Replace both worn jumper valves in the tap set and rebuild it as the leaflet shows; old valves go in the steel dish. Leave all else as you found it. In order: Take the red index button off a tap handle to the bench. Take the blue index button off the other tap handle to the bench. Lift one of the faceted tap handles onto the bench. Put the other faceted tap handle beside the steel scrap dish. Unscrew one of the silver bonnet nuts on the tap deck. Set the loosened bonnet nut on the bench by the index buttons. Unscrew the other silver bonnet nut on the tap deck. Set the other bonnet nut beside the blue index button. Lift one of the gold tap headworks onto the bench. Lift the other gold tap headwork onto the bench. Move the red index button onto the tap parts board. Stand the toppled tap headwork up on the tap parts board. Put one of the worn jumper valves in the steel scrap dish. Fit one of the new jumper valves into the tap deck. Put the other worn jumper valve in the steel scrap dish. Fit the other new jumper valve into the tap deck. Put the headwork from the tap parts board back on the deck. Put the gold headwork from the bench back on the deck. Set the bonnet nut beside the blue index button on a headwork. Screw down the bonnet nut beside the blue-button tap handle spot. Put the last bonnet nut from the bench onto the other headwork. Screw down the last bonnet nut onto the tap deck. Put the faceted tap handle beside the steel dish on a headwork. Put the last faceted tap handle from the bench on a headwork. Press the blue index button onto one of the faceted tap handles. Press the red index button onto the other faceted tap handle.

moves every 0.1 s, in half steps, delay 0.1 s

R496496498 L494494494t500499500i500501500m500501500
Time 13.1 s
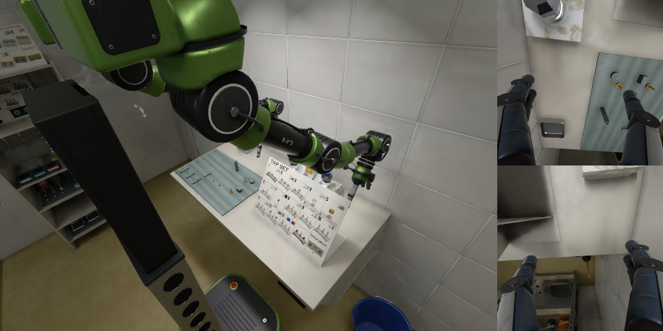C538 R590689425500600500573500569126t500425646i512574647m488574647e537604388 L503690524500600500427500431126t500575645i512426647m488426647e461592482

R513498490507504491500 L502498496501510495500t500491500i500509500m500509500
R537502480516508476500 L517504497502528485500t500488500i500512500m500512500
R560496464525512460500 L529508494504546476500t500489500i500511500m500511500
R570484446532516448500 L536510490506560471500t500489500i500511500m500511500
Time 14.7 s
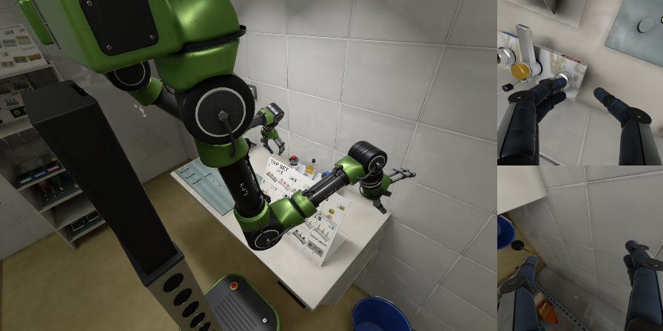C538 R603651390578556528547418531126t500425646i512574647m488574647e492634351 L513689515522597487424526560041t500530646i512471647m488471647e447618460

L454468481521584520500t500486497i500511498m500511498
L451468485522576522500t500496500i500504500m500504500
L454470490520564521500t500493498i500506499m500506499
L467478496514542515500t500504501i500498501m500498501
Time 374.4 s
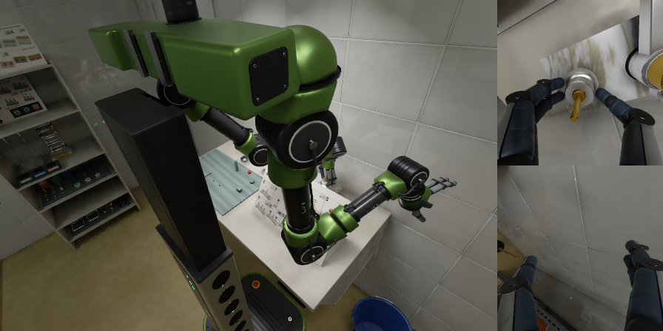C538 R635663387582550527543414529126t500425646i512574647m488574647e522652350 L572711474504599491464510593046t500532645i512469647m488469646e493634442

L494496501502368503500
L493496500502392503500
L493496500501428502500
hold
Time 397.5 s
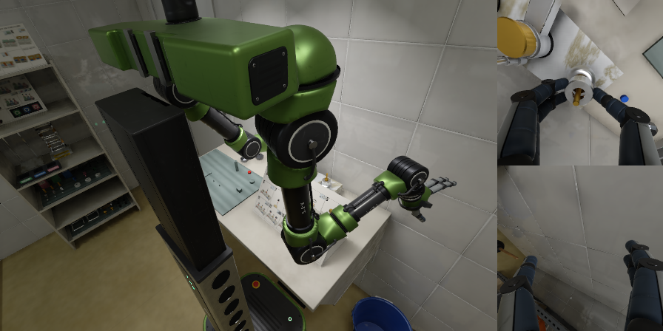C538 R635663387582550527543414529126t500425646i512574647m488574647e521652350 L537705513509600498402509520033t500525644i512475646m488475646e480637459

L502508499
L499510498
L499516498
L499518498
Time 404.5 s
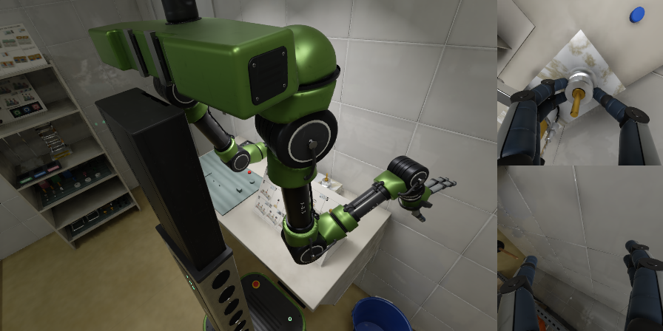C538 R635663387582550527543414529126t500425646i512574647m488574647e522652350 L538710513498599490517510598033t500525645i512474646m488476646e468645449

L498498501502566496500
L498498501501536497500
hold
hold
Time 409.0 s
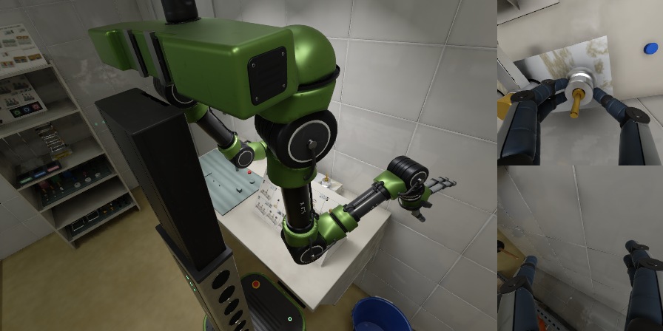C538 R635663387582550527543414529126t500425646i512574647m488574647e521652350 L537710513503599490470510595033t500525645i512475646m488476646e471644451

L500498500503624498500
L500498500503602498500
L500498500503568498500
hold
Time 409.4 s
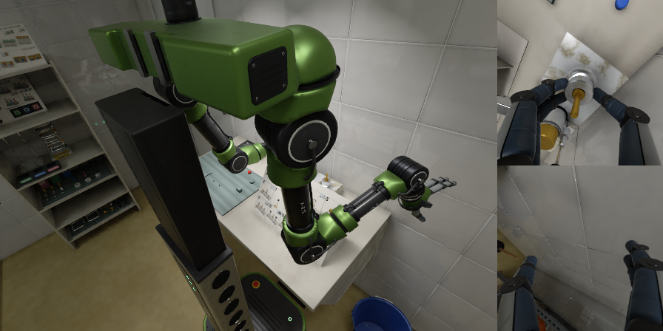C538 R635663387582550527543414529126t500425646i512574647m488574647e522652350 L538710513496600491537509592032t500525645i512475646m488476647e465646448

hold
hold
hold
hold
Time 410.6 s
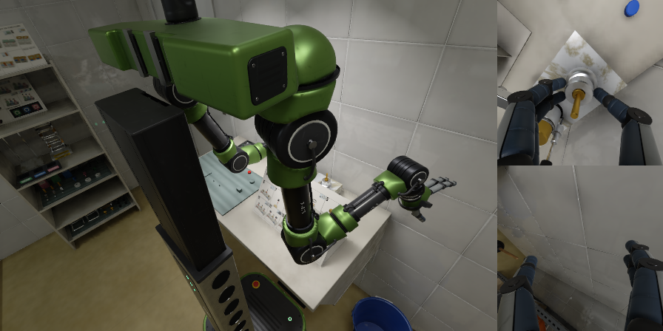C538 R635663387582550527543414529126t500425646i512574647m488574647e522652350 L537710513500600490510510599041t500529645i512471647m488471647e466646449

L496498500501362502500t500503500
L497498499501360502500
L496498500501360502500
L495498499501364502500
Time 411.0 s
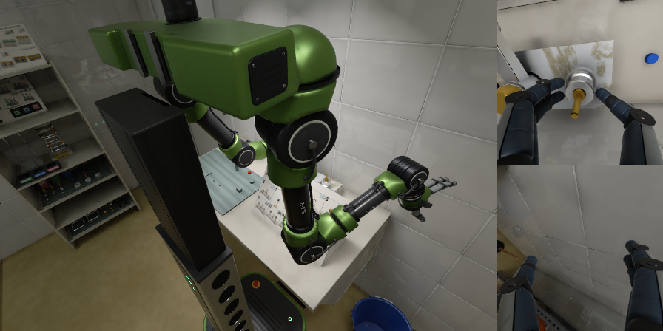C538 R635663387582550527543414529126t500425646i512574647m488574647e522652350 L537710513506599492441510580047t500533645i512468647m488469647e473643452

L495496499501380502500
L495496499499402503500
L497496499499434503500
L497498499
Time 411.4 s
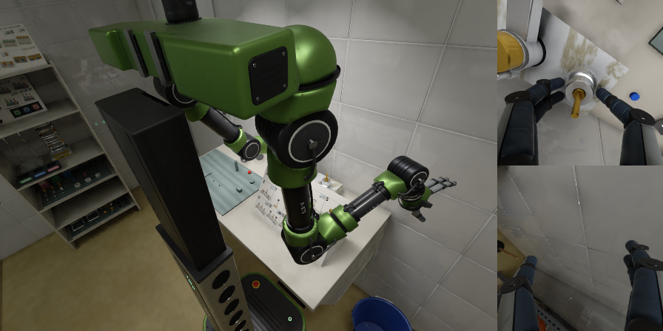C538 R635663387582550527543414529126t500425646i512574647m488574647e521652350 L537710513509600497405510530047t500533645i512468647m488469647e479638457

hold
hold
hold
hold
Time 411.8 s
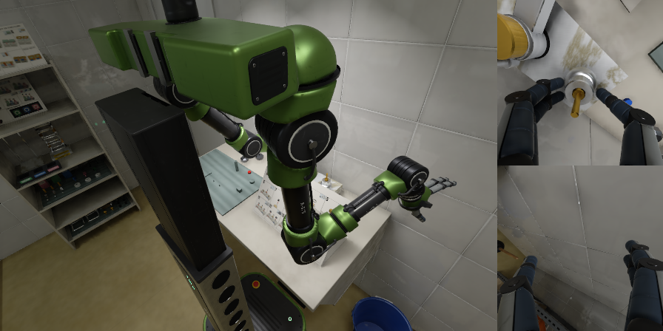C538 R635663387582550527543414529126t500425646i512574647m488574647e521652350 L537710513509600498402509520047t500533645i512468647m488469647e481636459

Lt500497501i500504500m500505500
Lt500496501i500505500
Lt500496500m500505500
Lt500495500i500505500m500505500
Lt500494500i500505500m500505500
Li500505500m500502500
Lt500495499i500504499m500505499
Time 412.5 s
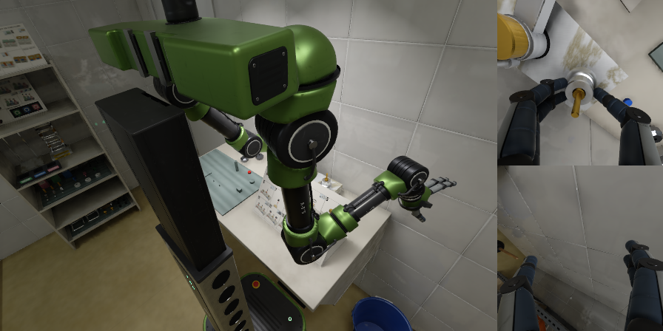C538 R635663387582550527543414529126t500425646i512574647m488574647e521652350 L537710513509600498402509520036t500527646i512474647m488474647e481636459

Lt500489496i500508497m500509497
L497500499500504500500t500484494i500513496m500514496
L497500499500522500500m500513496
L497498499500546500500t500484495i500514497m500514496
L498498501502578499500i500514496
L500500500502604499500
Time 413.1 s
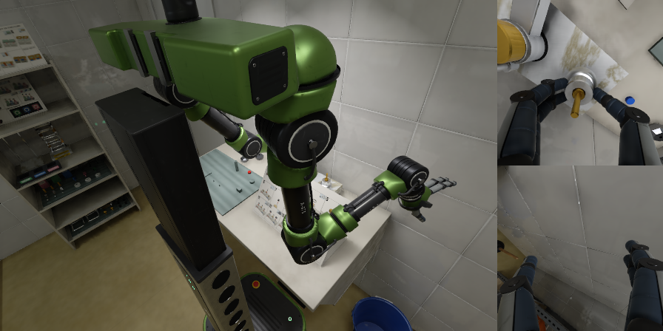C538 R635663387582550527543414529126t500425646i512574647m488574647e521652350 L537710513508600497405509529033t500526645i512474646m488475647e480637459

L500500500502624499500
L500500500502636499500
L500498500502640499500
L500498500502642499500
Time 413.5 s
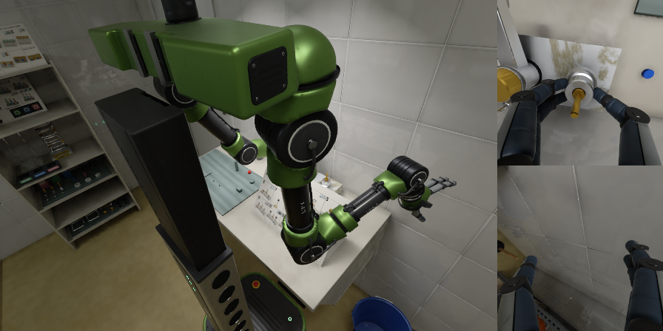C538 R635663387582550527543414529126t500425646i512574647m488574647e521652350 L537710513506600492437510577033t500526645i512475646m488476647e475641454

L500498500502644499500
L500498500503640498500
L500498500503624498500
L498498501503602498500
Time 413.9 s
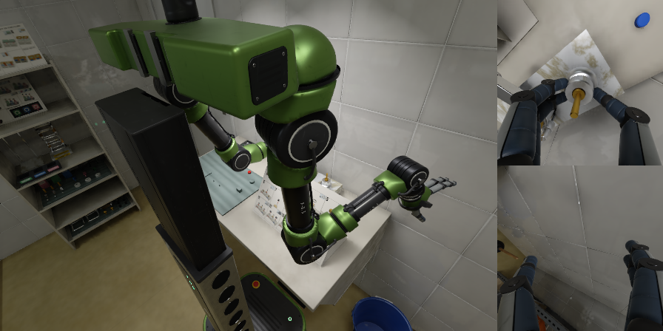C538 R635663387582550527543414529126t500425646i512574647m488574647e522652350 L538710513499599490508510599033t500526645i512475646m488476647e468645449

L498498501503566498500
L498498501501536497500
hold
L498498501499506498500
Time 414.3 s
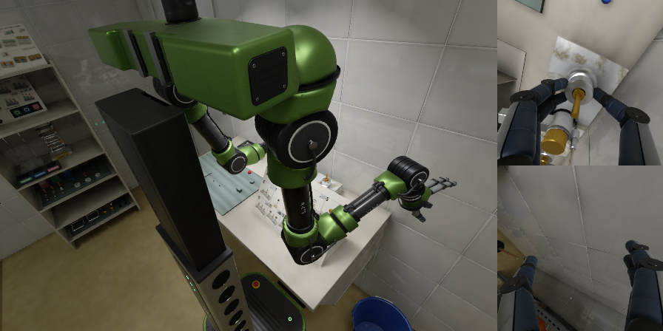C538 R635663387582550527543414529126t500425646i512574647m488574647e522652350 L538710513495600493550509586033t500526645i512475646m488476647e464647448

hold
hold
hold
L497498502500494500500t500488496i500510497m500510497
L497498502500486500500t500496499i500504499m500504499
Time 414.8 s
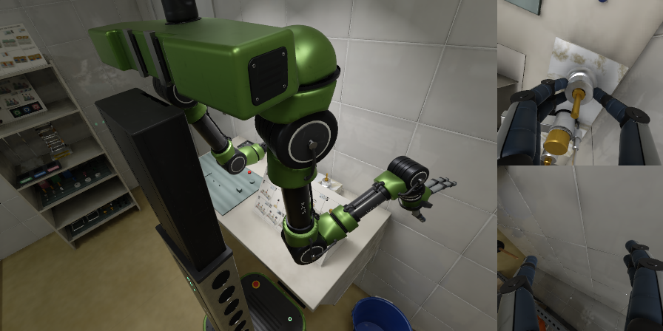C538 R635663387582550527543414529126t500425646i512574647m488574647e522652350 L538710513496600493552509585033t500526645i512475646m488476647e464647448

L497498502500468500500t500501500i500499500m500499500
L496498500500450500500t500502500i500498500m500498500
L496498500499420498500t500503500i500497500m500497500
L496498500499396498500t500504500i500496500m500497500
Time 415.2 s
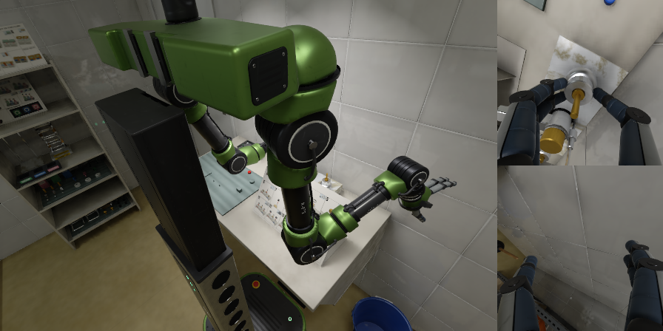C538 R635663387582550527543414529126t500425646i512574647m488574647e522652350 L537710513496600492541509591037t500527645i512473646m488473647e464647448

L496498500500378500500t500505500i500496500m500496500
L496498500501368502500t500503500
L497498499501362502500
L497498499501360502500
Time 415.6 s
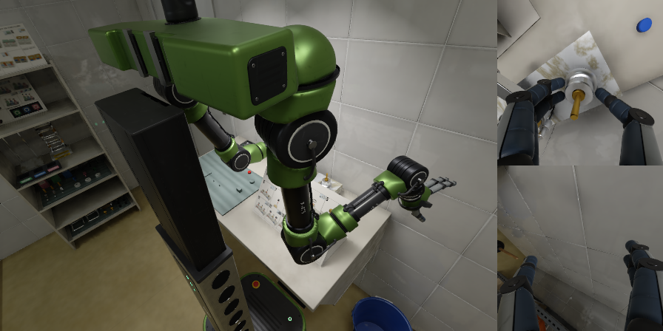C538 R635663387582550527543414529126t500425646i512574647m488574647e522652350 L537710513502600490484510598045t500532645i512469646m488470647e469645450

L496498500501360502500
L496496500501364502500
L495496499501380502500
L495496499499402503500
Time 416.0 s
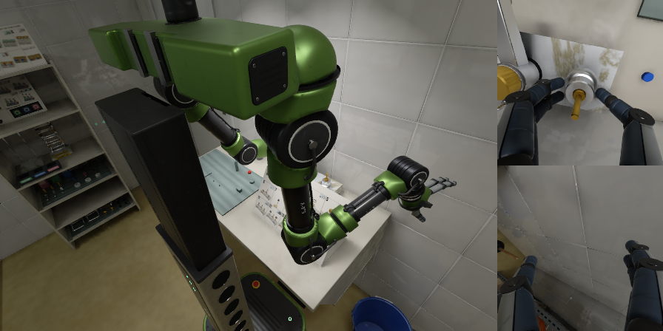C538 R635663387582550527543414529126t500425646i512574647m488574647e522652350 L537710513508599494422510561046t500532645i512469646m488469647e477640455

L495498499499434503500
L497498499
hold
hold
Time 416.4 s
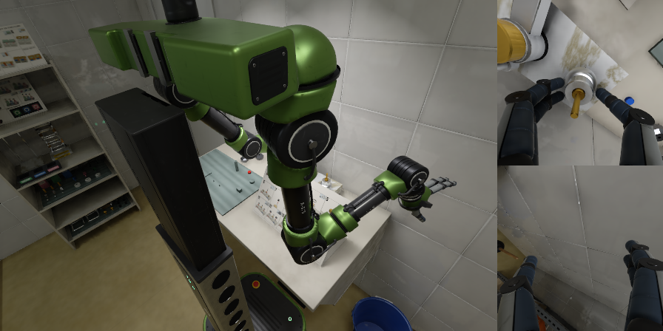C538 R635663387582550527543414529126t500425646i512574647m488574647e521652350 L537710513509600498403509523046t500532645i512469646m488469647e481637459

hold
hold
Lt500497500i500504500m500505499
Lt500496500i500505500
Lm500505500
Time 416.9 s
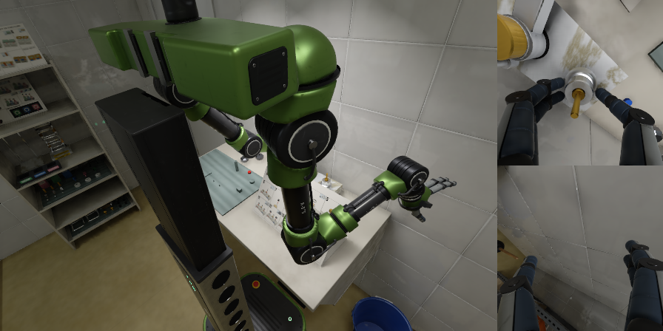C538 R635663387582550527543414529126t500425646i512574647m488574647e521652350 L537710513508600498403509521044t500531645i512470646m488470647e481636459

Lt500496500i500505500m500504500
Lt500496500i500505500m500504500
L497498499t500496500i500501500m500505500
L497498499500504500500t500498500i500502500m500502500
L497498499499520498500t500492498i500507498m500506498
L497500499499544498500t500486496i500512497m500511497
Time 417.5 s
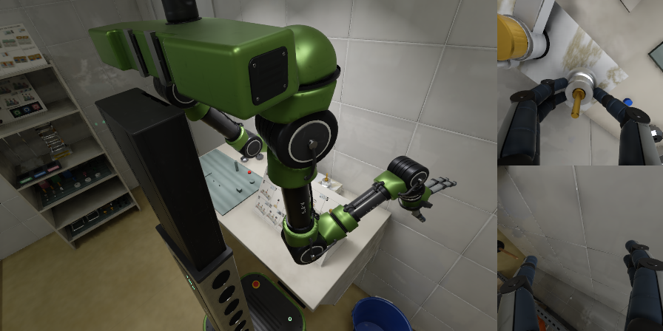C538 R635663387582550527543414529126t500425646i512574647m488574647e521652350 L537710513508600498403509521036t500527645i512474647m488474647e481636459

L498500501501578497500t500490497i500509498m500508498
L498500501502604499500t500489497i500510498m500509498
L500498500502624499500
L500498500503636501500t500488496i500511497m500510497
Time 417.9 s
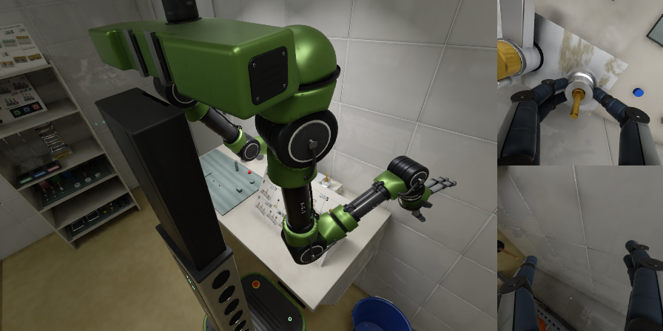C538 R635663387582550527543414529126t500425646i512574647m488574647e521652350 L537710513508600495415510551033t500526645i512475647m488475646e478639456

L500498500503640501500t500487496i500511497m500511497
L500500500502642499500t500485495i500512496m500512496
L500498500502644499500t500484495i500513496
L500498500503640498500
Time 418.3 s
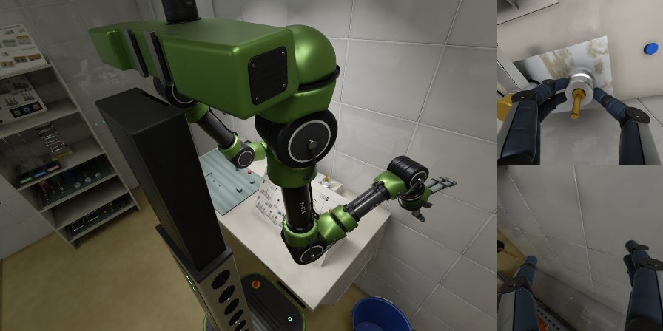C538 R635663387582550527543414529126t500425646i512574647m488574647e521652350 L537710513503600490470510595033t500526645i512476646m488476646e471644451

L500498500502624496500
L500498500502602496500
L498498501502566496500
L498498501501536497500
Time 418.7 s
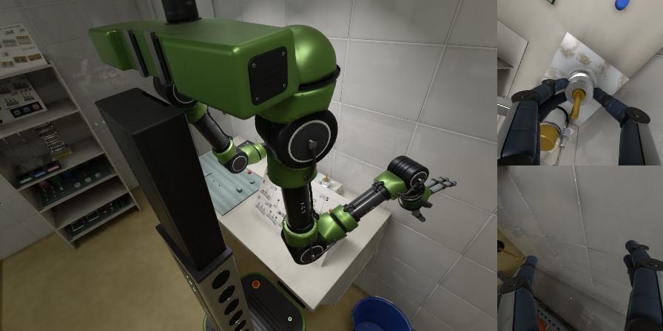C538 R635663387582550527543414529126t500425646i512574647m488574647e522652350 L538710513496600491537509592032t500525645i512476646m488476646e465647448

hold
hold
hold
hold
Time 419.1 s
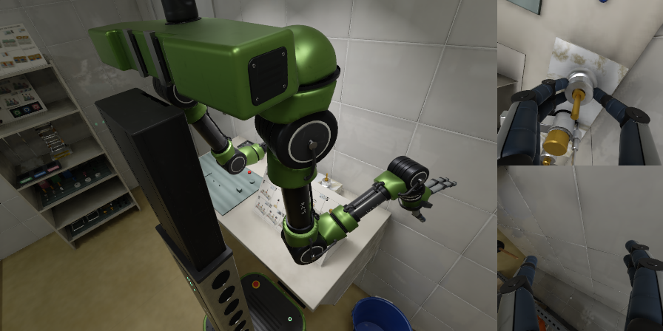C538 R635663387582550527543414529126t500425646i512574647m488574647e522652350 L538711513496600492552509585032t500525645i512476646m488476646e464647448

L498498501500496500500t500489497i500510498m500510498
L497496499500488500500t500496499i500503499m500503499
L497496499500470500500t500501500i500499500m500499500
L496498500500450500500t500502500i500498500m500498500
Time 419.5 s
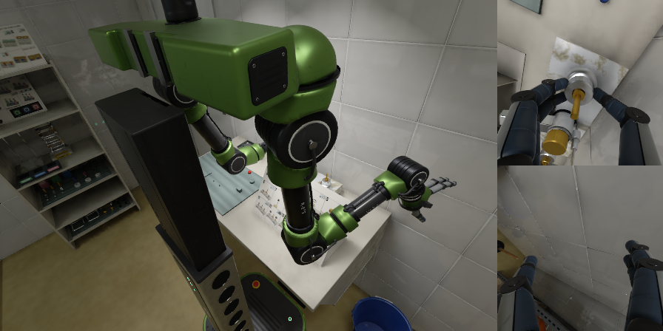C538 R635663387582550527543414529126t500425646i512574647m488574647e522652350 L538710513496600492549509587034t500526645i512475647m488475647e464647448

L496498500499420498500t500503500i500497500m500497500
L496498500500396500500t500504500i500496500m500496500
L497498499500378500500t500505500i500495500m500496500
L497498499500368500500t500505501
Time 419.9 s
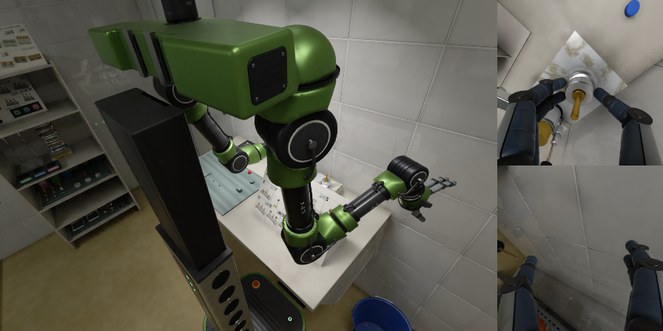C538 R635663387582550527543414529126t500425646i512574647m488574647e522652350 L537710513500600490510510599041t500530645i512471647m488471647e466646448

L497498499501362502500t500502501i500498500
L496498500501360502500
L496498500501360502500
L495498499499364503500
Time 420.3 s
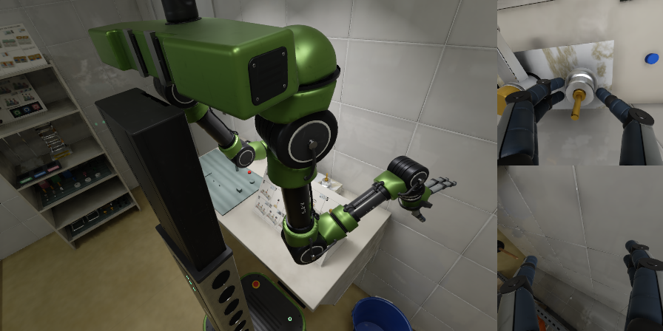C538 R635663387582550527543414529126t500425646i512574647m488574647e522652350 L537711513506599492441510580047t500533646i512469647m488469647e473643452

L495496499499380503500
L495496499499402503500
L496496500499434503500
hold
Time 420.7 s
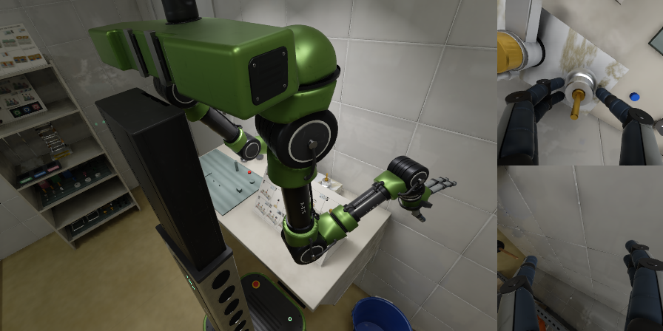C538 R635663387582550527543414529126t500425646i512574647m488574647e521652350 L537710513509600497405509531047t500532646i512469647m488469647e479638458

hold
hold
hold
hold
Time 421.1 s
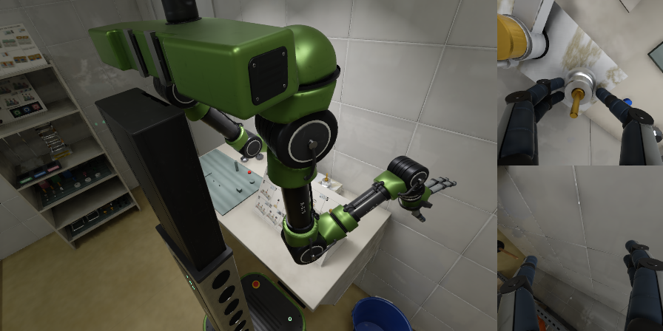C538 R635663387582550527543414529126t500425646i512574647m488574647e521652350 L537710513509600498402509520047t500532646i512469647m488469647e481636459

Lt500495500i500504500m500504500
Lt500494500i500505500m500505500
Lt500494500i500505500m500505500
Lt500494500i500505500m500505500
Lt500499500i500505500m500502500
Lt500494498i500504499m500505499
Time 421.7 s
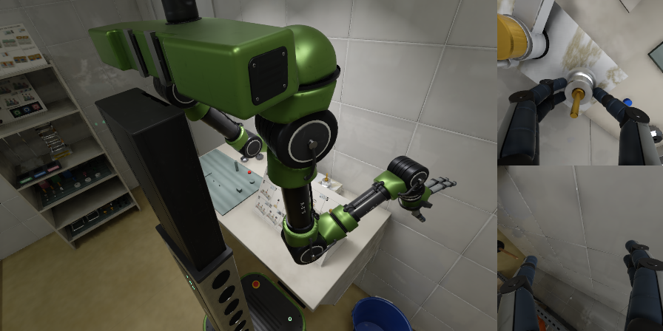C538 R635663387582550527543414529126t500425646i512574647m488574647e521652350 L537710513509600498403509520037t500527646i512473647m488473647e481636459

Lt500488495i500509497m500509497
Lt500482493i500512496m500513496
L499498498502504499500t500483494i500512496
L499498498502520499500i500513497
L499500498502544499500t500484495
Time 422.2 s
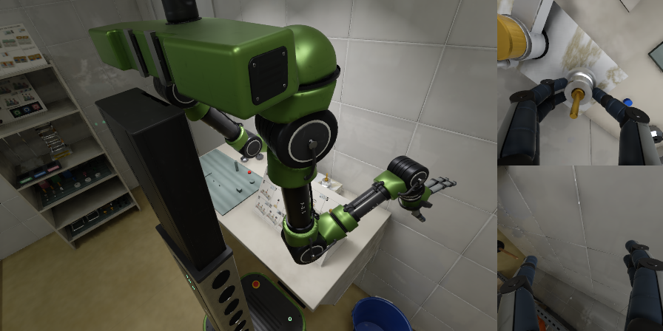C538 R635663387582550527543414529126t500425646i512574647m488574647e521652350 L537710513509600498403509521034t500525645i512474646m488474646e481636459

L500500500502576499500
L502500499502606499500
L502500499500626500500
L502500499501636502500
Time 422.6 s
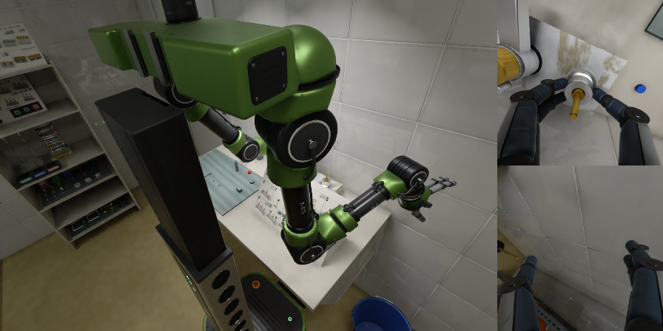C538 R635663387582550527543414529126t500425646i512574647m488574647e521652350 L537711513508600495419510558034t500525645i512474646m488475646e478639456

L502500499503642501500
L502500499503644501500
L501500497503644498500
L501500497503640498500
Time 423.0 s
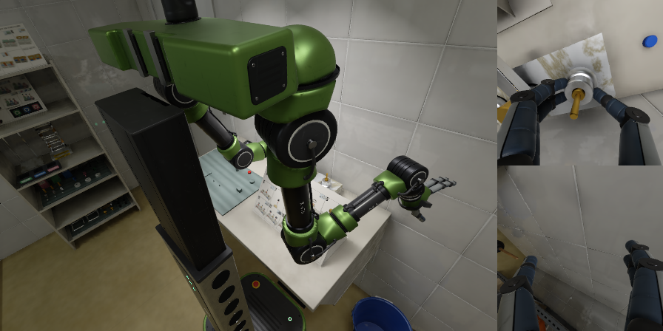C538 R635663387582550527543414529126t500425646i512574647m488574647e522652350 L537711513502600490479510597034t500525645i512474646m488475646e471644451

L499500498503624498500
L499500498503602498500
L499500498503568498500
hold
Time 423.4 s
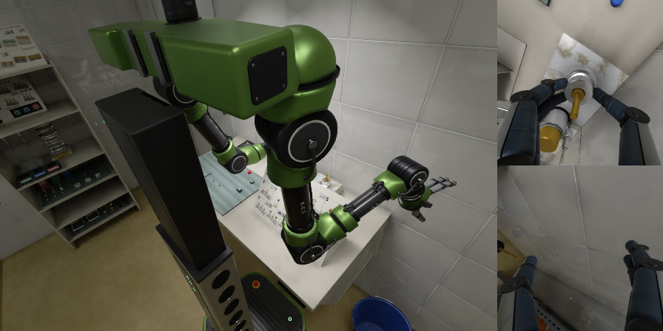C538 R635663387582550527543414529126t500425646i512574647m488574647e522652350 L538711513496600492542509590034t500525645i512474647m488475646e465647448

hold
Lt500489497i500509497m500508498
hold
Lt500488497m500509498
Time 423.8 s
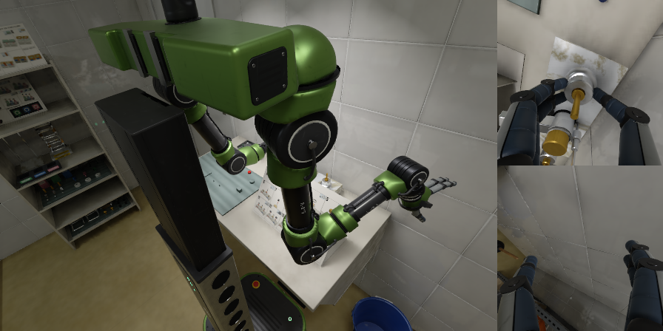C538 R635663387582550527543414529126t500425646i512574647m488574647e522652350 L538711513496600493551508585034t500525645i512474646m488475646e464647448

Lt500490497i500508498m500507498
L497498499500496500500t500497500i500503500m500503500
L497498499500488500500t500501500i500499500m500499500
L497498499500470500500t500502500i500498500m500498500
L497500499499450498500t500503500i500497500m500497500
L496498500497422499500t500503500i500496500m500496500
